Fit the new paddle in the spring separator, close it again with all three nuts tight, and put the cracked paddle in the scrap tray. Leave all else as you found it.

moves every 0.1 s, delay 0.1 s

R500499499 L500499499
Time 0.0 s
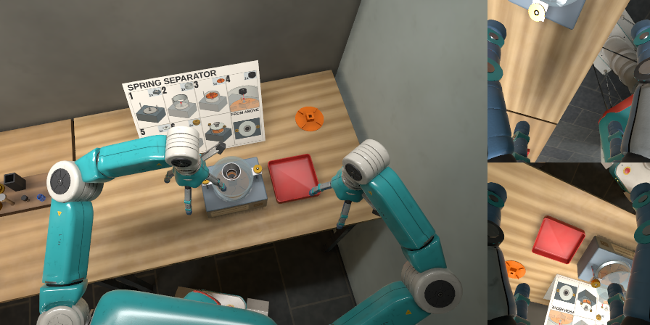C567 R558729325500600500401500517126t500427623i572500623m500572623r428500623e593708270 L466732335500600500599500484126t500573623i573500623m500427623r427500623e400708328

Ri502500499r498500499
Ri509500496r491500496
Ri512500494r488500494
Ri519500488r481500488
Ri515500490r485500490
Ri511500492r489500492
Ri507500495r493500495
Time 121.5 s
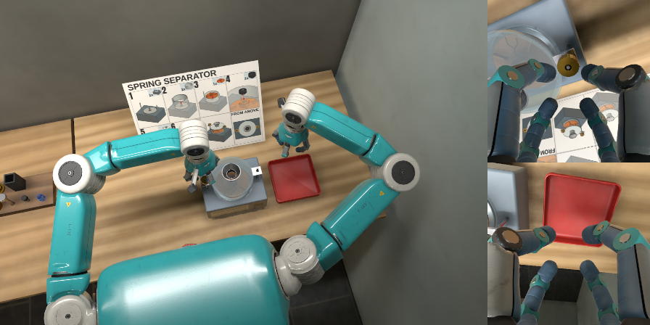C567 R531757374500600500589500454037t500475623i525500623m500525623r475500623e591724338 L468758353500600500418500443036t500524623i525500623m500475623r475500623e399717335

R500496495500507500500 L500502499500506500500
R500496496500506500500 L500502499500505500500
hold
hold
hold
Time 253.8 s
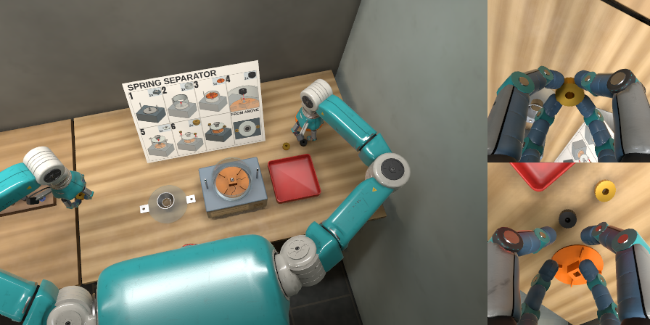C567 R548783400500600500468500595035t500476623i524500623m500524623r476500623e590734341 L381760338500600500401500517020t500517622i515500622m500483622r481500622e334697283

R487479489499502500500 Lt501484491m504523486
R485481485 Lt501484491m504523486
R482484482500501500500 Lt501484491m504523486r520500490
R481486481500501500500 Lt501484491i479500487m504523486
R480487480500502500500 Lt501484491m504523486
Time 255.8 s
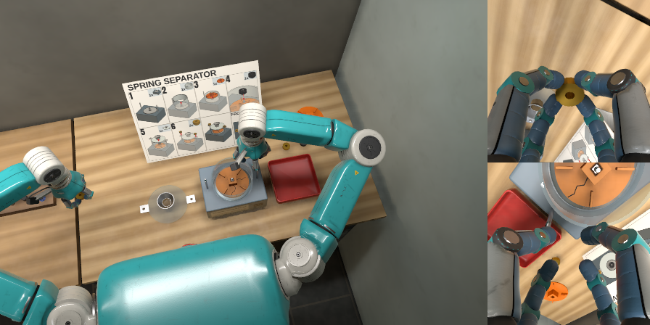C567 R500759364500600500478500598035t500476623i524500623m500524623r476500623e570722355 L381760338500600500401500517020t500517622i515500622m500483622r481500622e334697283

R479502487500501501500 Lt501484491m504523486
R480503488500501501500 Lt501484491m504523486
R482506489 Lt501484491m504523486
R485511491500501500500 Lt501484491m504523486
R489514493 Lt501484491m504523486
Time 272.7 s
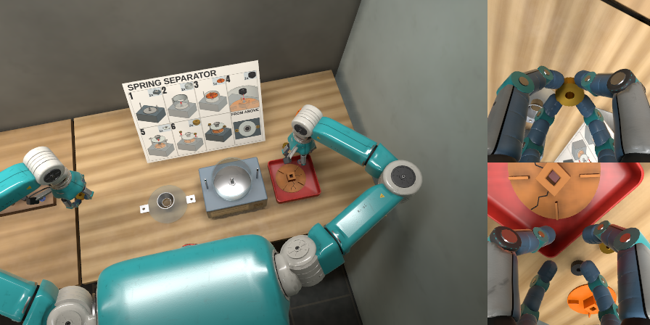C567 R542790384500600499482501598038t500475623i526500623m500526623r474500623e595731335 L381760338500600500401500517020t500517622i515500622m500483622r482500622e334697283

R511497530501502500500 Lm503523486
R510498529501502500500 Lm503523486
R510499528501502499500 Lm503523486
R510498528501502499500 Lm503523486
R510498529500502500500 Lm503523486
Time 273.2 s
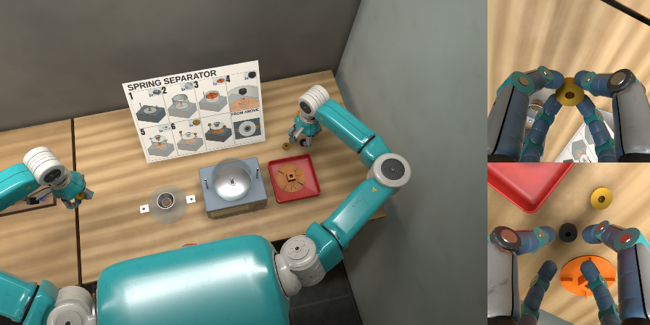C567 R548790400500600499486501599038t500475623i526500623m500526623r474500623e590735341 L381760338500600500401500517020t500517622i515500622m500483622r482500622e334697283

R510498529500502500500 Lm503523486
R510498528 Lm503523486
R510498527501501500500 Lm503523486
R510500526501502500500 Lm503523486
R509502524 Lm503523486
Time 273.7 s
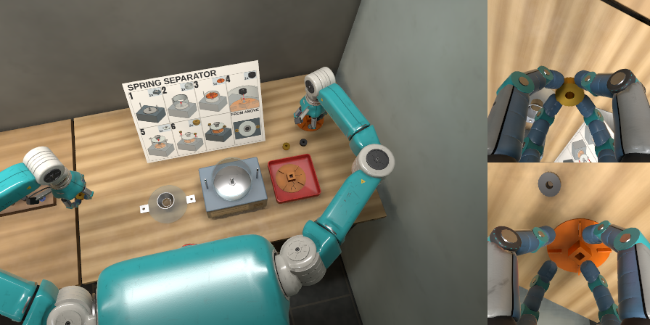C567 R554789417499600499489501599038t500475623i526500623m500526623r474500623e579738351 L381760338500600500401500517020t500517622i515500622m500483622r482500622e334697283

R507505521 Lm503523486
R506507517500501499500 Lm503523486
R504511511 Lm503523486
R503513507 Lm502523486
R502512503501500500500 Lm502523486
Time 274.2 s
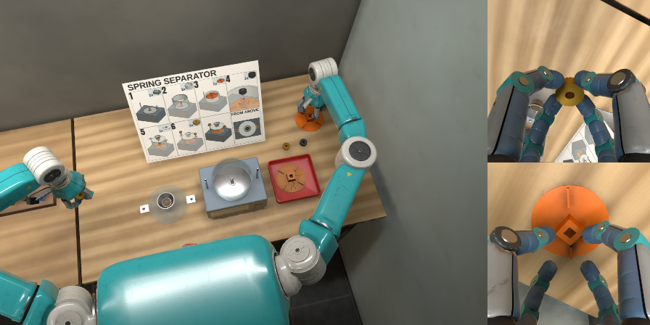C567 R557793426500600499491501600038t500475623i526500623m500526623r474500623e572740356 L381760338500600500401500517020t500517622i515500622m500483622r482500622e334697283

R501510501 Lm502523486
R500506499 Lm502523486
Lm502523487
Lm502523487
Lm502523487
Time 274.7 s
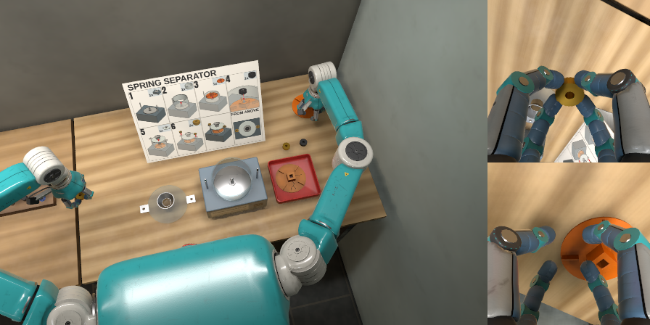C567 R557798427500600500491500600038t500475623i526500623m500526623r474500623e571742356 L381760338500600500401500517020t500517622i515500622m500483622r482500622e334697283

Lm502523486
R500498500500502500500 Lm502523486
R500498501500505500500 Lm502523486
R499499501501508501500 Lm502523487
R499499501501509501500 Lm502523487
R500499502501510500500 Lm502523486
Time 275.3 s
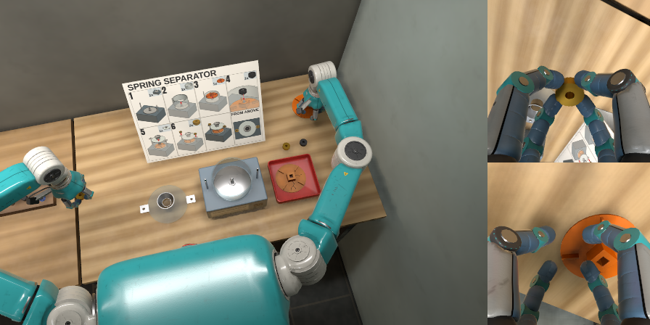C567 R557798428499600500500500600038t500475623i526500623m500526623r474500623e571742356 L381760338500600500401500517020t500517622i515500622m500483622r482500622e334697283

R499499503501511500500 Lm502523486
R499499503501513501500 Lm502523486
R500498503501514501500 Lm502523487
R500498503501515500500 Lt500484492m502523487
R499498503501515500500 Lm502523486
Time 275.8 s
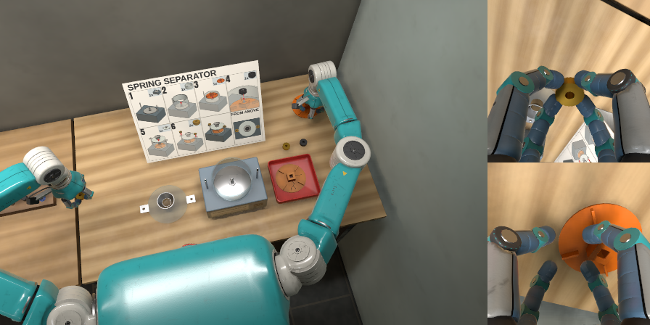C567 R557799430499600502520499598038t500475623i526500623m500526623r474500623e569743357 L381760338500600500401500517020t500517622i515500622m500483622r482500622e334697283

R499499504501516501500 Lm502523487
R499499504501517501500 Lm502523486
R499499504501517501500 Lm502523486
R500499504502517501500 Lm502523486
R499499504502518500500 Lm502523487
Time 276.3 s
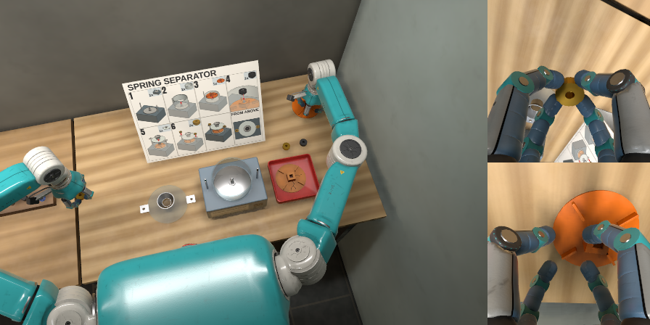C567 R556799432498600504549498587038t500475623i526500623m500526623r474500623e567743358 L381760338500600500401500517020t500517623i515500622m500483622r482500622e334697283

R499499504501518500500 Lm502523487
R498499504501517501500 Lm502523487
R499499504501517501500 Lm502523487
R499498503501517501500 Lm502523487
R499498503501517501500 Lm502523487
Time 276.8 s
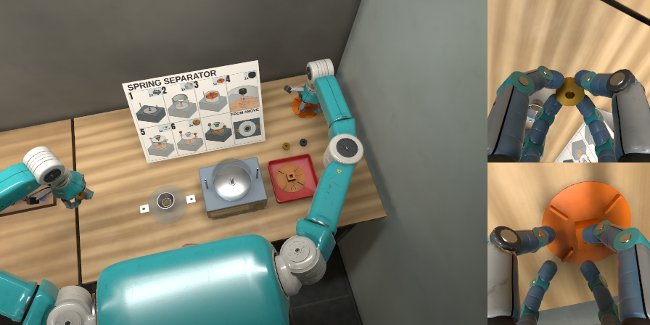C567 R555799435499600507577497564038t500475623i526500623m500526623r474500623e564743360 L381760338500600500401500517020t500517623i515500622m500483622r482500622e334697283

R498498503502517500500 Lm502523487
R499499503502516500500 Lt500484491m502523487
R500499503501515501500 Lm502523487
R499498504501514501500 Lm502523487
R499498504501513500500 Lm502523487
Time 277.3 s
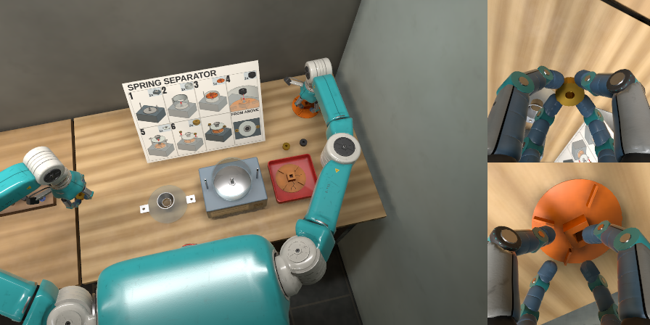C567 R555799437500600509591496541038t500475623i526500623m500526623r474500623e563743360 L381760338500600500401500517020t500517623i515500622m500483622r482500622e334697283

R500499503501512500500 Lm502523487
R500499502501511501500 Lm502523487
R500498502501510501500 Lm502523487
R500498502501508500500 Lm502523487
R499499501500506500500 Lm502523487
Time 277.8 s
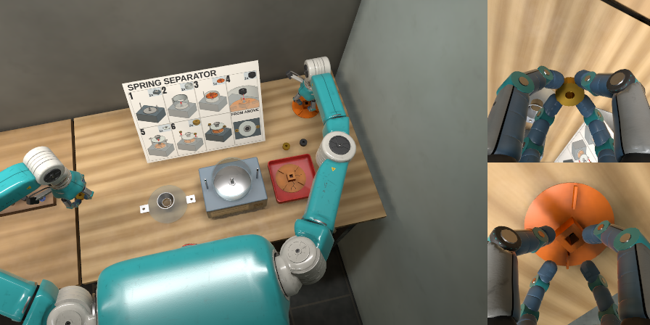C567 R554799439501599510598497520038t500475623i526500623m500526623r474500623e560743361 L381760338500600500401500517020t500517623i515500622m500483622r482500622e334697283

R500499500500504500500 Lm502523487
Lm502523487
Lm502523487
R500499499 Lm502522487
Rt500502500i498500500m500497500r503500500 Lm502522487
R500501499t500503499i494500498m500494498r506500498 Lm502523487
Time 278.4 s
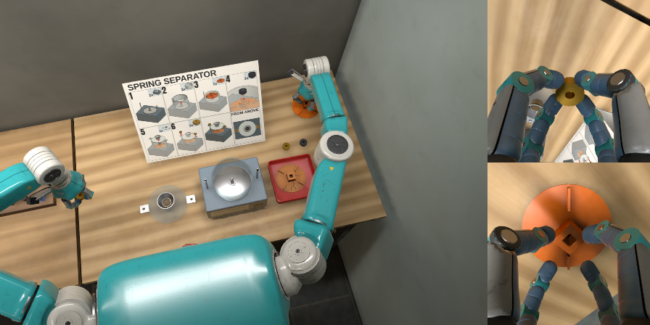C567 R554799440502599510599497513038t500475623i526500623m500526623r474500623e559743362 L381760338500600500401500517020t500517623i515500622m500483622r482500622e334697283

R500503499t500502500i498500500m500498500r502500500 Lm502523487
R500503500t500505498i492500497m500492497r508500497 Lm502522487
R500503500t500500501i501500501m500501501r499500501 Lm502522487
R500503500 Lm502522487
R501504500 Lm502522487
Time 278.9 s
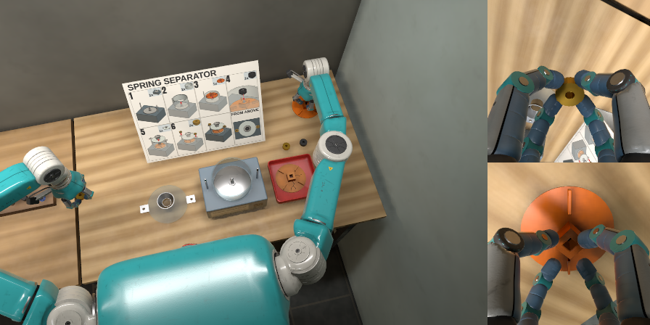C567 R554801440502599510599497514027t500479622i520500622m500520622r480500622e558744362 L381760338500600500401500517020t500517623i515500622m500483622r482500622e334697283

R501504500 Lm502522487
R501504500m500501500 Lm502522487
R501505500 Lm502522487
R500505500 Lm502522487
R500504500 Lm502522487
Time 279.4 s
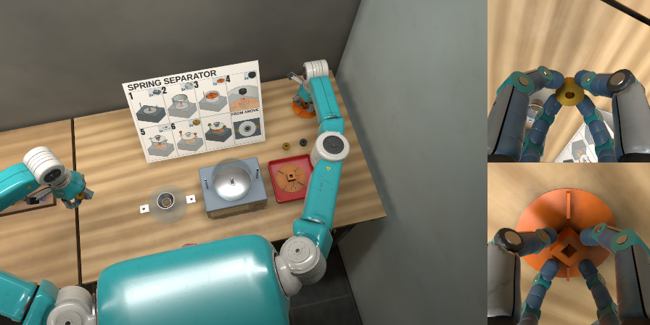C567 R555805440502599510599497514033t500477623i523500623m500523623r477500623e556746362 L381760338500600500401500517020t500517623i515500622m500483622r482500622e334697283

R500503500 Lm502522487
Lm502522487
R500499499 Lm502522487
Lm502522487
Lm502522487
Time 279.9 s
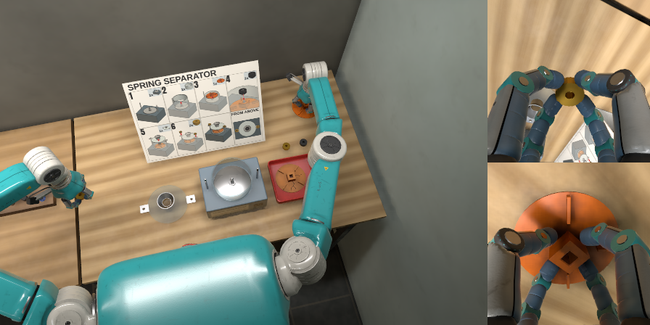C567 R555806440502599510599497514033t500477623i523500623m500523623r477500623e555746363 L381760338500600500401500517020t500517623i515500622m500483622r482500622e334697283

Rt500503499i497500499m500496499r504500499 Lm502522487
R500498498499500500500t500508497i489500496m500489496r511500496 Lm502522487
R501499496498500501500t500504499i495500499m500495499r505500499 Lt500483490m502522487
R501499495498500501500t500508497i488500495m500489495r511500495 Lm502522487
R502499494498500500500t500508496i487500494m500488494r512500494 Lm502522487
R501499493498500500500t500506497i490500495m500490495r510500495 Lm502522487
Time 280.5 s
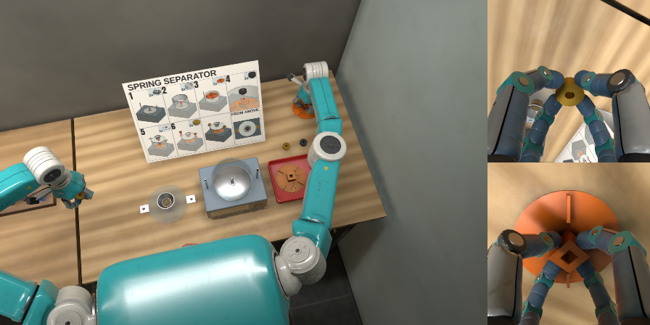C567 R555806439501600508599498514022t500482622i518500622m500517621r483500622e556746362 L381760338500600500401500517020t500516622i515500622m500483622r482500622e334697283

R500498493497500501500t500503499i494500498m500495498r505500498 Lm502523487
R501498494497500501500t500502499i495500498 Lm502523487
R501498494497500501500m500496499 Lm502522487
R502498494i495500498 Lm502523487
R502498494498500500500i496500498m500497499r505500498 Lm502523487
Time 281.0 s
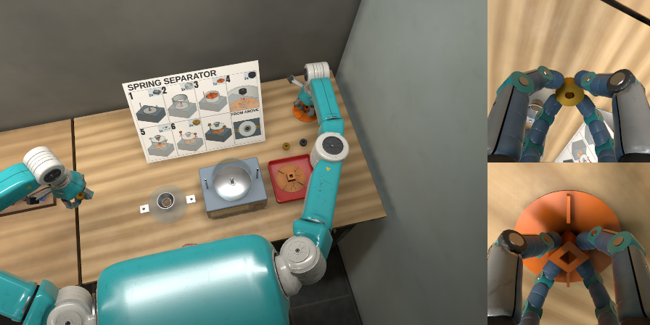C567 R555806436500600503599500514023t500481622i518500622m500518622r482500622e558746362 L381760338500600500401500517020t500516622i515500622m500483622r482500622e334697283

R501498495498500500500 Lm502523487
R500498496498500500500t500502499 Lm502523487
Rt500503499m500496498 Lm502523487
Ri494500498m500495498r506500497 Lm502523487
Rt500504499m500494498r507500497 Lm502523487
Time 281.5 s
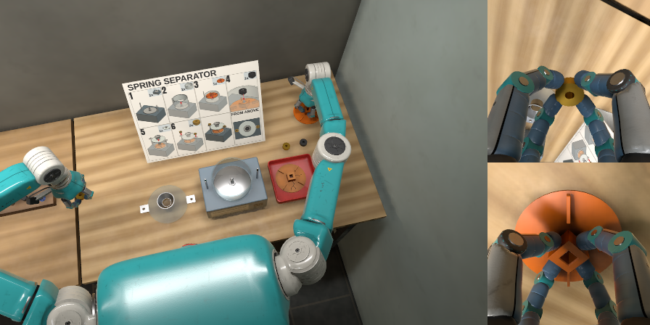C567 R556806434500600500599500514023t500482622i518500621m500518622r482500622e558746362 L381760338500600500401500517020t500516622i515500622m500483622r482500622e334697283

Lm502523487
Rt500506497i491500496m500491496r510500495 Lm502523487
Rt500511494i484500492m500484492r517500491 Lm502523487
Rt500513493i481500490m500481490r520500489 Lm502523487
R500499499m500481489 Lm502523487
Ri481500490r520500489 Lm502523487r521500489
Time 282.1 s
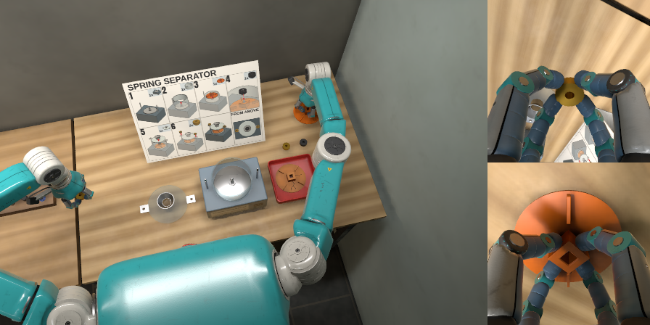C567 R556806434500600500599500514021t500483621i517500621m500517621r483500621e558746362 L381760338500600500401500517020t500516622i515500622m500483622r482500622e334697283

Lm502523487
Lm502523487
R500497499 Lm502523487
R500494499 Lm502523487
R500490499 Lm502523487
R500486498 Lm502523487
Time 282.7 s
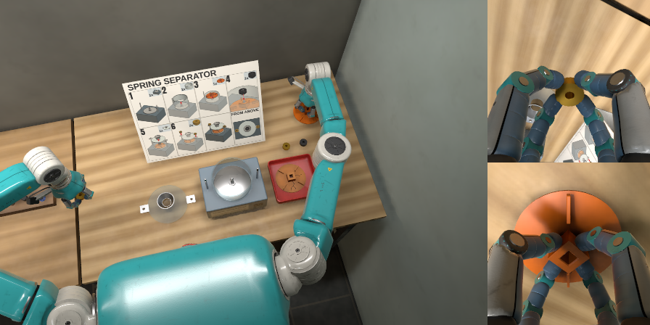C567 R555805434500600500599500514021t500483621i517500621m500517621r483500621e558745362 L381760338500600500401500517020t500516622i515500622m500483622r482500622e334697283

R501485498 Lm502523487
R501484498 Lm502523487
R500483498 Lm502523487
R500481498 Lm502523487
R500480497 Lm502523487
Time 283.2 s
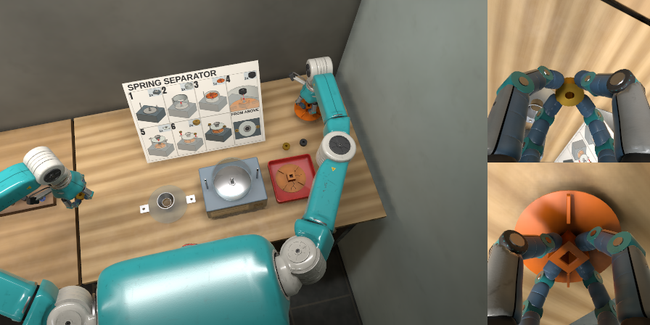C567 R556797434500600500599500514021t500483621i517500621m500517621r483500621e561741361 L381760338500600500401500517020t500516622i515500622m500483622r482500622e334697283

R498479494500499501500 Lm502523487
R497479492500498501500 Lm502523487
R497479490500495500500 Lm502523487
R495480488500492500500 Lm502523487
R493482484500490500500 Lm502523487
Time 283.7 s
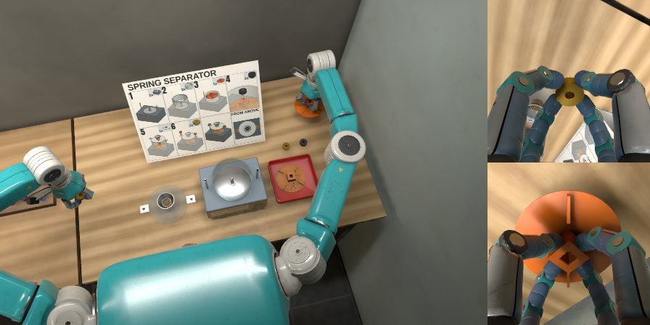C567 R554787430500600500598500519021t500483621i517500621m500517621r483500621e568737358 L381760338500600500401500517020t500516622i515500622m500483622r482500622e334697283

R491485481500489500500 Lm502523487
R490485480500488500500 Lm502523487
R489485479499488500500 Lm502523487
R489485479499488500500 Lm502523487
R489486478500488500500 Lm502523487
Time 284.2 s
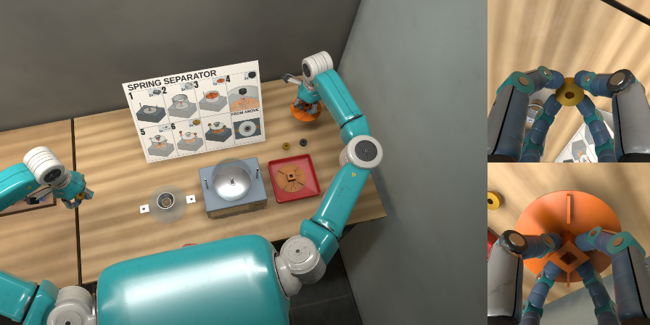C567 R549779420500600500592500540021t500483621i517500621m500517621r483500621e576733353 L381760338500600500401500517020t500516622i515500622m500483622r482500622e334697283

R489486477500488500500 Lm502523487
R488486477499487501500 Lm501523487
R487485477499487501500 Lm501523487
R487484476500487500500 Lm501523487
R486484475500487500500 Lm501523487
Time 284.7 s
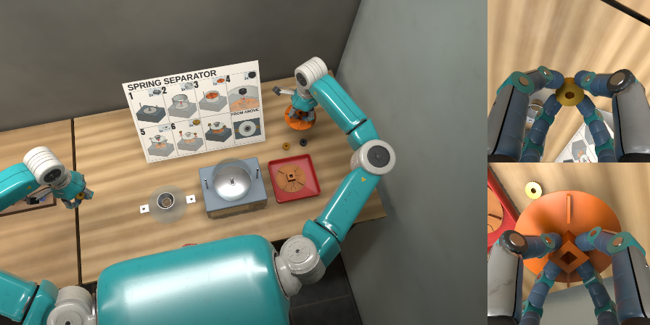C567 R542772408500600500580501560021t500483621i517500621m500517621r483500621e582730348 L381760338500600500401500517020t500516622i515500622m500483622r482500622e334697284

R486484475500487500500 Lm501523487
R488485475500487500500 Lm501523487
R489484475500486500500 Lm501523487
R488483475499486501500 Lm501523487
R486484475499486501500 Lm501523487
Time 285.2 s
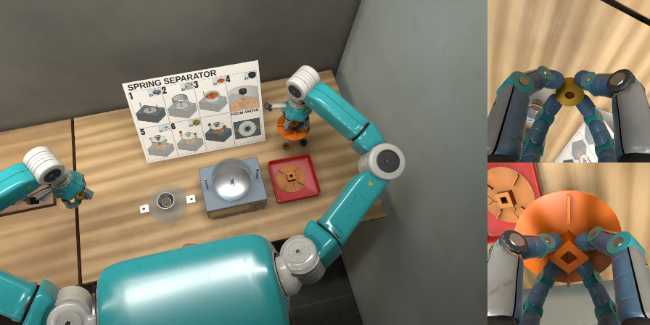C567 R535765395500600500562500578020t500483621i517500621m500517621r483500621e585726345 L381760338500600500401500517020t500516622i515500622m500483622r482500622e334697283

R484486476500486500500 Lm501523487
R481489477500487500500e498492500 Lm501523487
R479492478500487500500 Lm501523487
R478495479500487500500 Lm501523487
R477497480499487500500 Lm501523487
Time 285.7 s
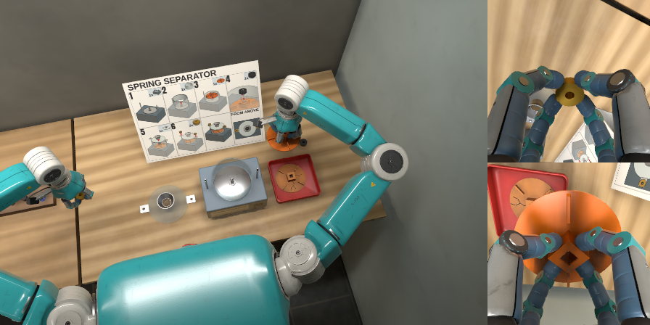C567 R526759384500600500543500590020t500483621i517500621m500517621r483500621e584724345 L381760338500600500401500517020t500516622i515500622m500483622r482500622e334697283

R476498481499487500500 Lm501523487
R477498483500487500500 Lm501523487
R477498484500487500500 Lm501523487
R477498483500487501500 Lm501523487
R477498483500488501500e488494507 Lm501523487
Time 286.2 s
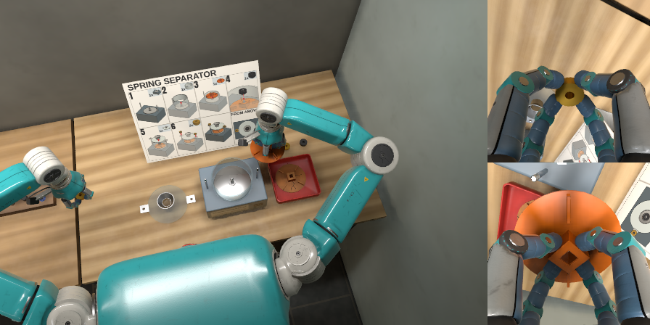C567 R512759374500600499517500599020t500483621i517500621m500517621r483500621e577724351 L381760338500600500401500517020t500516622i515500622m500483622r482500622e334697283

R478498483500488500500t500513493m499482490r520500488e488490506 Lm501523487
R479499483500488500500e486492507 Lm501523487
R479499484500488500500 Lm501523487
R480499485500489500500
R481500486500490500500
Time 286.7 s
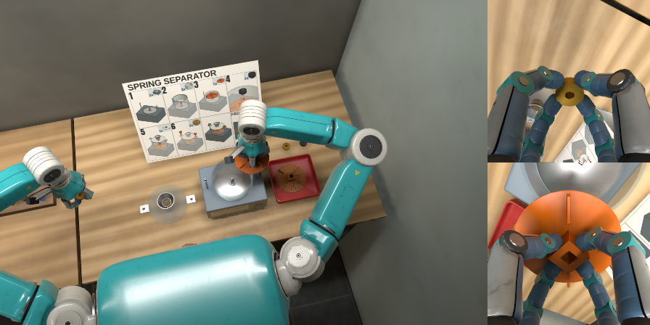C567 R501759365500600500494500600020t500483621i517500621m500517621r483500621e569721355 L381760338500600500401500517020t500516622i515500622m500483622r482500622e334697283

R482500487500490500500
R483500487500491501500
R484501487500494501500
R486505488500497500500
R489509491
